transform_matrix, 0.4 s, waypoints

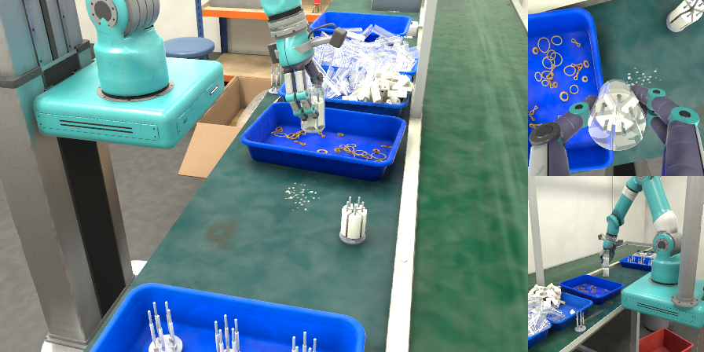R 423 -70 148, 32 -7 -94, -19 -98 1, 28, tips 0 -22 122, 10 19 123, -10 21 123. Camera 568 -870 503, -24 82 -51, 96 27 -2
matrix: 0.928 -0.186 0.322 0.423 -0.173 -0.983 -0.068 -0.070 0.329 0.007 -0.944 0.148; gripper: 0.028; thumb: 0.000 -0.022 0.122; index: 0.010 0.019 0.123; middle: -0.010 0.021 0.123

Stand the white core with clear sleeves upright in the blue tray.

matrix: 0.941 0.115 0.319 0.386 0.109 -0.993 0.034 0.038 0.321 0.002 -0.947 0.127; gripper: 0.014; thumb: 0.000 -0.010 0.118; index: 0.010 0.011 0.121; middle: -0.010 0.010 0.120
